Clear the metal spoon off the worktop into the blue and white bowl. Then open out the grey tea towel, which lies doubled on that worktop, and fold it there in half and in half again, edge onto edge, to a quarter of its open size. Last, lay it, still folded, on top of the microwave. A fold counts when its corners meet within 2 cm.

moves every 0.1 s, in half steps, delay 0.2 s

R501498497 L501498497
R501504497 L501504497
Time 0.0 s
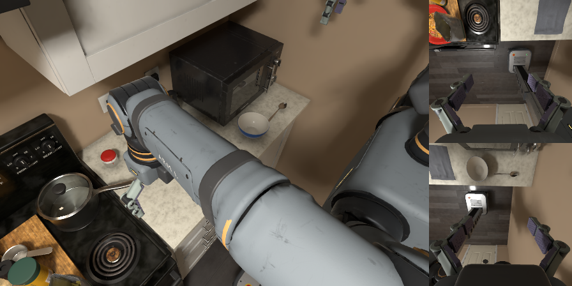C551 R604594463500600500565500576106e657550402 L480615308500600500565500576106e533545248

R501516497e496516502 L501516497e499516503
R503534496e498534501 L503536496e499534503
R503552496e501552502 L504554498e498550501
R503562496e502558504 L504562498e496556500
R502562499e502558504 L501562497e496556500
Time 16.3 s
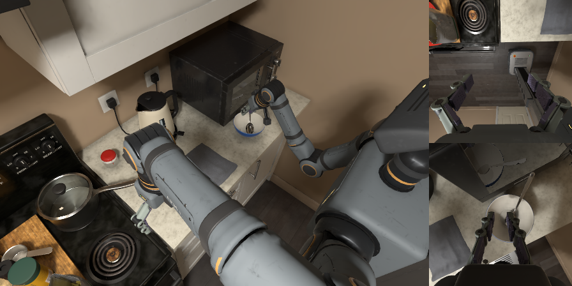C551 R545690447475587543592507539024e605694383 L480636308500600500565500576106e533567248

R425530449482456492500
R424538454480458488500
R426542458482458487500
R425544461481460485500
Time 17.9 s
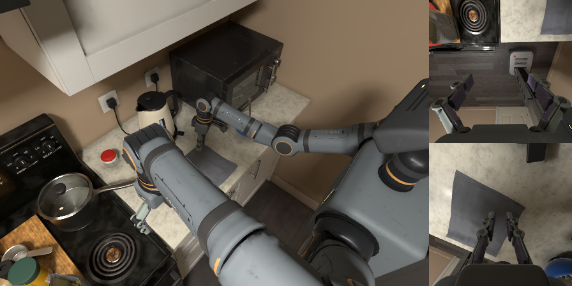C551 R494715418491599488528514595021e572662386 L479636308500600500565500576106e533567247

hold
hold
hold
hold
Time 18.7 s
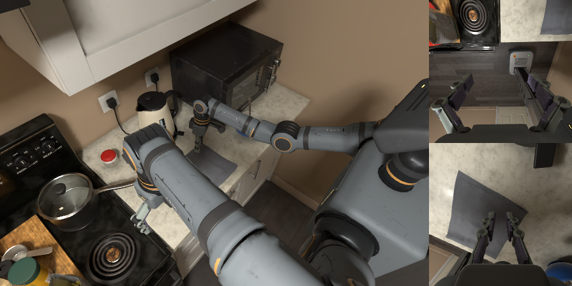C551 R493715417491599488526514595021e571660387 L479636308500600500565500576106e533567247

R504498500
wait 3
L502498499
L498500496501502502500
L494500492503502501500
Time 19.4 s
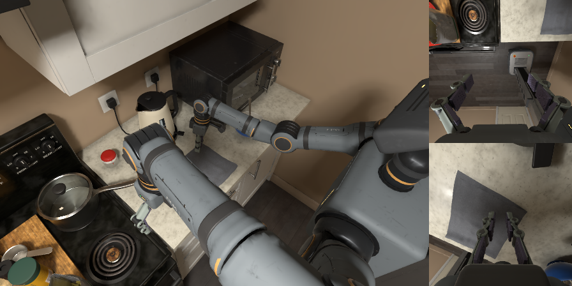C551 R493715418491599488526514595021e571660387 L480636308500600500565500576106e533567247

L489502488504504503500
L482504483505506502500
L476508481506508503500
L473512478506508503500
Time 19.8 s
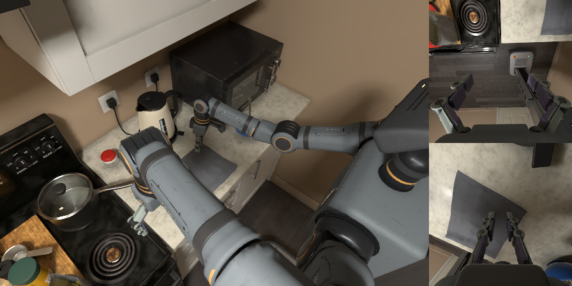C551 R493715418491599488526514595021e571660387 L478637307499600501566499575106e532568245

L467516477507508505500
L463520477508508507500
L458524477509508509500
L456530476511510508500
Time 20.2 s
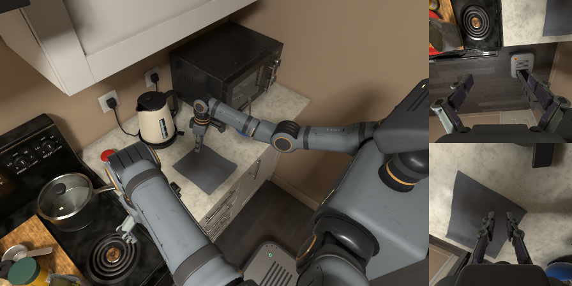C551 R493715418491599488526514595021e571660387 L472639303498600506570497572106e527576238

L454538477511510508500
L451546481511510508500
L450554486512508510500
L450560491512508510500
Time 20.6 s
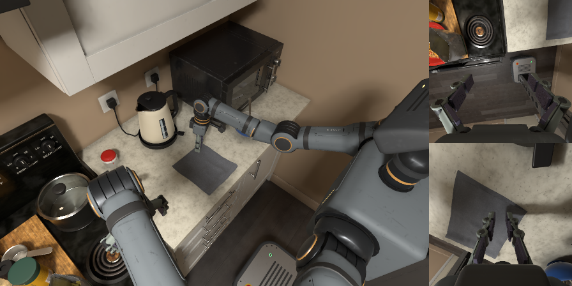C551 R493715418491599488526514595021e571660387 L464644300495599513574495567106e520590230

L451568497513506511500
L453574505513506511500
L454582515513504511500e465642507
L459586524512504510500e473636521
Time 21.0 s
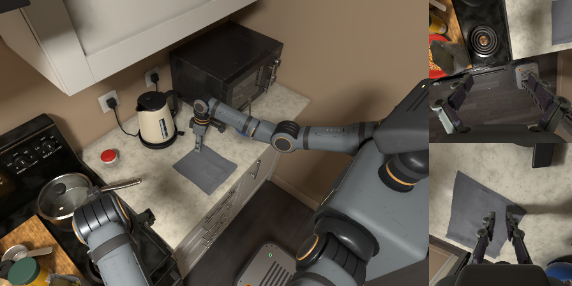C551 R493715418491599488526514595021e571660387 L455655298491597521577494564106e513610225

L467590536512502510500e479642536
L473592548513502507500e482654548
L480592560513502507500
L487592573512500505500
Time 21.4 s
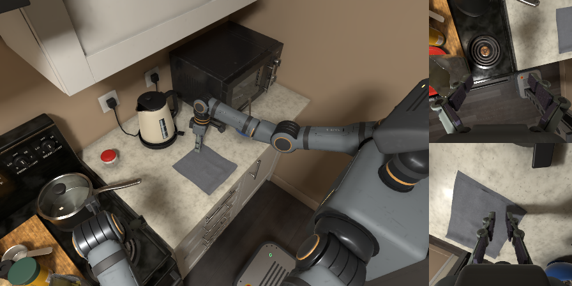C551 R493715418491599488526514595021e571660387 L447669303487595529579493561106e508634227

L495588584509500504500
L504584593508498502500
L511578601507496501500
L514572603506492499500
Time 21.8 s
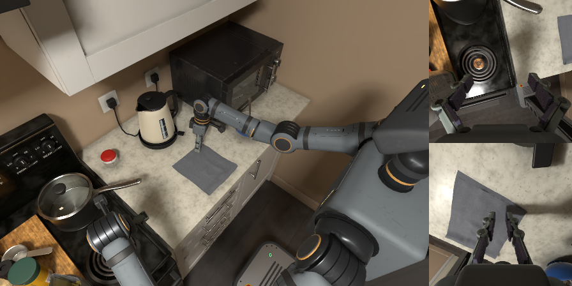C551 R493715418491599488526514595021e571661387 L444683313485593534579490560106e506658239

L518564606504486495500
L526556609503484494500
L535548613502486490500
L546540616500488491500
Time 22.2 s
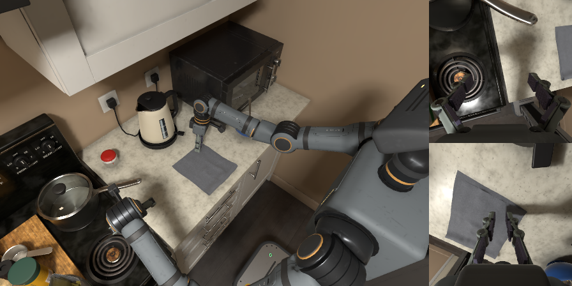C551 R493715418491599488526514595021e571661387 L446696330485592537577487563106e509677258

L552530615497490490500
L560522613497492490500
L564512608497494490500
L568504602495496491500
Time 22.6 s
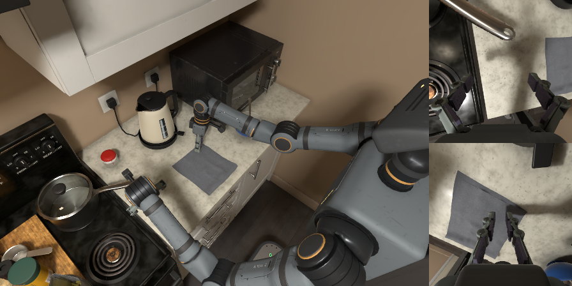C551 R493715418491599488526514595021e571661387 L453705351488593536570482569106e515686281

L567496596496498493500
L567492587496498493500
L564488577496500493500
L559486568
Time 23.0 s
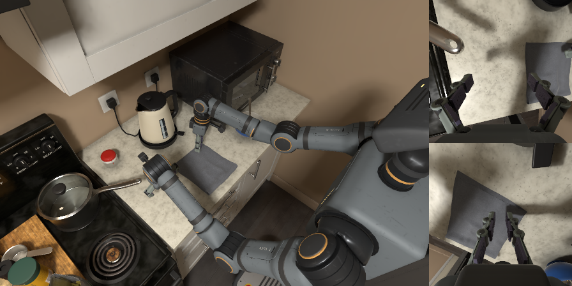C551 R493715418491599488526514595021e571661387 L462706366492594534568480571106e523688300

L553484558495500496500
L546486548
L538486537496500497500
L529490525
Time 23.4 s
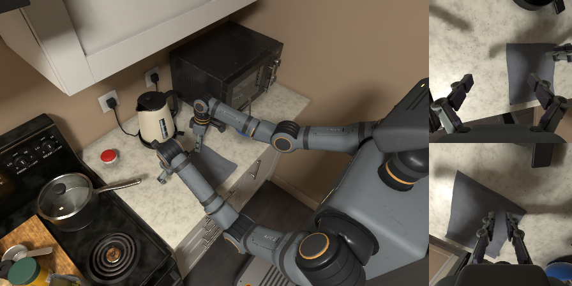C551 R493715418491599488526514595021e571661387 L472704379495595532567480571106e530686312

L520492516
hold
hold
hold
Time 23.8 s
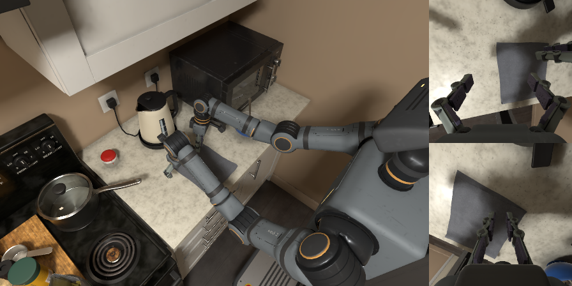C551 R493715418491599488526514595021e571661387 L477702384496595530567480572106e534684318

hold
hold
L504498498
L504496498
hold
L504496498
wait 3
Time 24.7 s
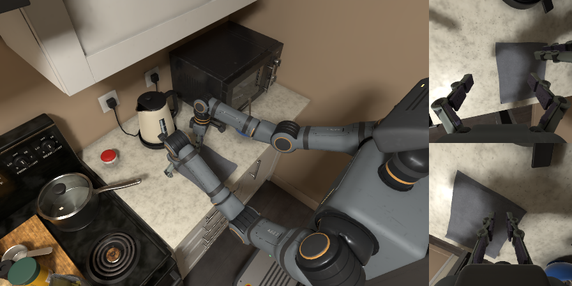C551 R493715418491599488526514595021e571661387 L478702384496595530567480572106e534684318

L494506510496500502481
L486516521495500503460
L477528533491502505460
L473534539491502505460
L472538545490502507460
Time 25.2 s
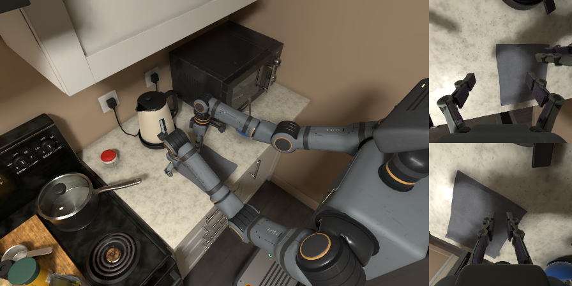C551 R493715418491599488526514595021e571661387 L476704386495596528567482572094e534683320

L473540546490500507460
L475540543490500507467
L479536536492500506500
L485524524
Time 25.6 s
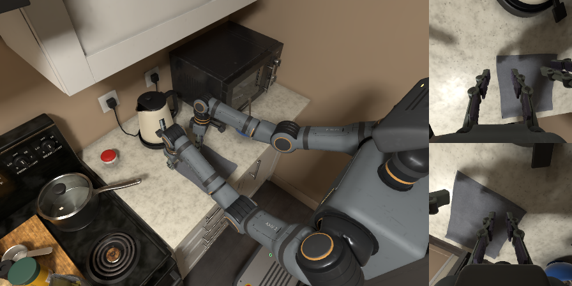C551 R493715418491599488526514595021e571661387 L471711394493597522568488573036e531678324

hold
hold
hold
L504498498
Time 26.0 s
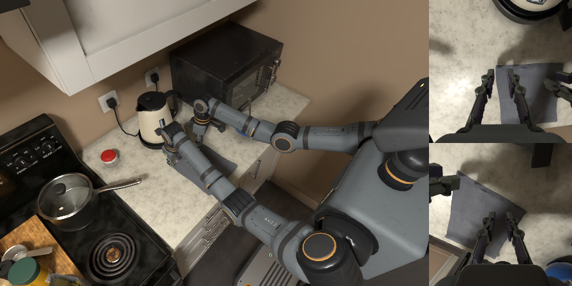C551 R493715418491599488526514595021e571661387 L468715398491598519568492573026e528672327

hold
hold
R503512496504500498500 L496512505500500509500
R502524495508500498500 L491524509500500516500
R502532495510500497500 L490532512499502519500
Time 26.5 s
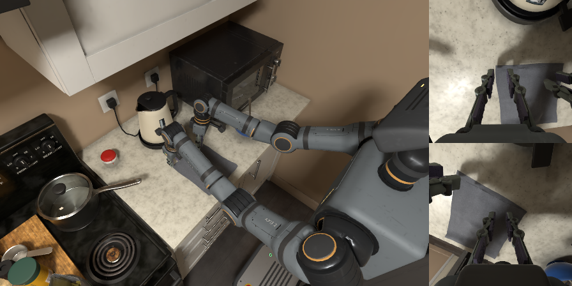C551 R493715418491599488526514595021e571661387 L468715398491598520568492573026e528673327

R503530496508500498500 L494530510500502516500
R503526496 L496526505
R504520500504500498500 L500524500500500504500
R516514509504502500500 L501516497
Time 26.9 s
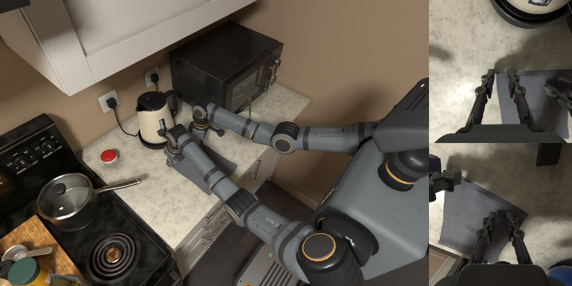C551 R493721418493599492526509596021e570661386 L467720400482596519569499572026e530673328

R529506521504504500500
R542506532504506500500
R545504537506506499500 L502506499
R547504541506506499497
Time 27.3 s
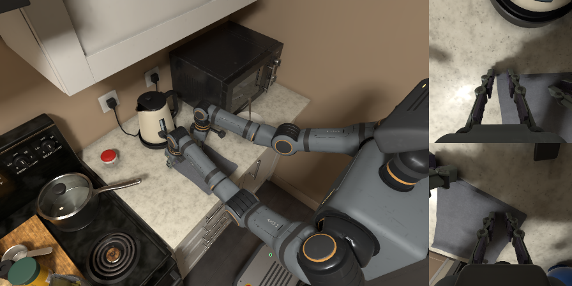C551 R495723420493600495528507596021e571662386 L466722400481596520569499572026e531674328

R546502539506506499508
R546502539506506499500
R546502539506506499500
R543504538508506498500
